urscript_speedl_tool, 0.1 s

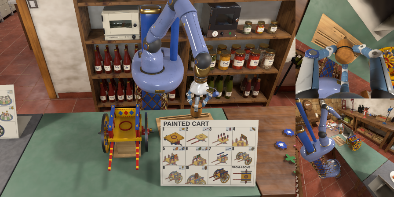R 233 724 902, 0 100 -1, -97 0 -23, 47, tips 0 -31 146, 27 16 146, -28 17 146. Base. Camera 937, -1 60 80, 100 2 0

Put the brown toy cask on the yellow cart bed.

speedl(in_tool([-0.025, 0.183, -0.149, 0.04, 0.06, -0.23]), a=5)
rq_move(196)
set_thumb([0.000, 0.000, 0.000])
set_index([0.000, 0.000, 0.000])
set_middle([0.000, 0.000, 0.000])
set_base([0.000, 0.000, 0.00])
